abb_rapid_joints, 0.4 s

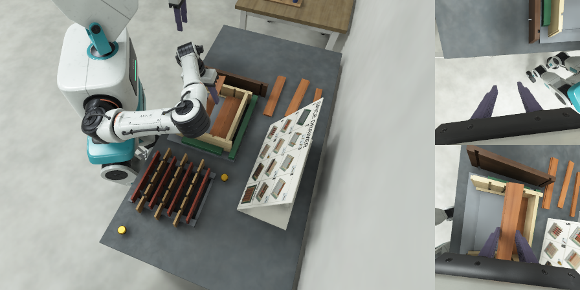R joints 113 21 -100 115 -88 81 32, 414 -41 141, 28 -1 -96, 84 -48 25, 41. L joints 98 84 -75 117 102 -111 10, 341 402 186, 0 0 -100, -42 -91 0, 56. Torso joints 359. Base. Camera 326 -767 1021, 8 50 -86, 99 -15 0
T_ROB_R: MoveAbsJ [112.5,21.3,-99.7,115.0,-87.8,81.3,31.8], vmax, fine, tool0;
T_ROB_R: g_MoveTo 41.4;
T_ROB_L: MoveAbsJ [98.4,83.8,-74.9,116.8,102.0,-110.5,10.4], vmax, fine, tool0;
T_ROB_L: g_MoveTo 55.9;
Set_torso [358.9];
Set_base [0.0,0.0,0.0];

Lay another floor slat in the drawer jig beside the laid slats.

T_ROB_R: MoveAbsJ [110.7,20.3,-101.3,115.0,-90.9,79.7,32.8], vmax, fine, tool0;
T_ROB_R: g_MoveTo 31.4;
T_ROB_L: MoveAbsJ [98.4,83.8,-74.9,116.8,102.0,-110.5,10.3], vmax, fine, tool0;
Set_base [-0.1,0.0,0.0];
